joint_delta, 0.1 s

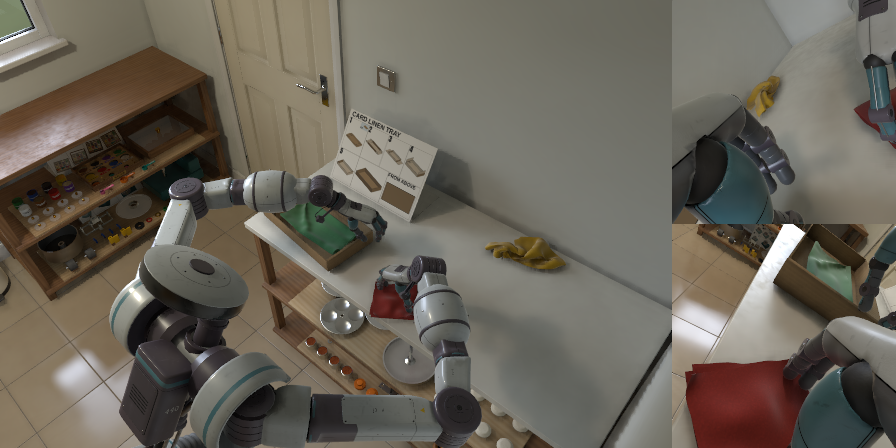R joints 108 46 -76 98 100 -63 -38, 740 -94 821, 1 0 -100, 11 99 0, 109, tips 21 -7 153, 30 123 155, 6 122 155. L joints 118 50 -85 97 92 -39 -8, 837 107 890, 15 -19 -97, -59 77 -25, 28, tips 21 -34 153, 30 -82 155, 6 -82 155. Torso joints 308. Base. Camera -128 -816 2293, 47 53 -71, 71 -70 -6

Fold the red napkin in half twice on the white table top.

R499491501485516478466499t500501500i500499500m501500500 L500500500499501500499500t500500500i500500500m500500499 B500500500
